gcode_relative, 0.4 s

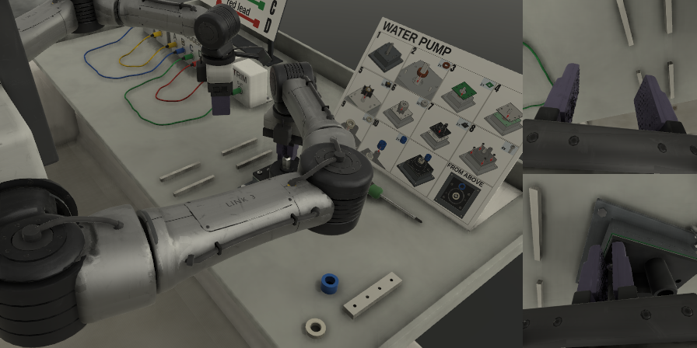R 574 17 62, 0 -1 -100, 50 -87 0, 10. L 519 193 126, 0 1 -100, -50 -87 0, 61. Base. Camera 31 -610 687, 47 62 -64, 80 -59 1

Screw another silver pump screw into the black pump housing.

T1 G91 G1 X1.3 Y-4.2 Z0.0 A0.1 B0.0 C-16.8 S0.0
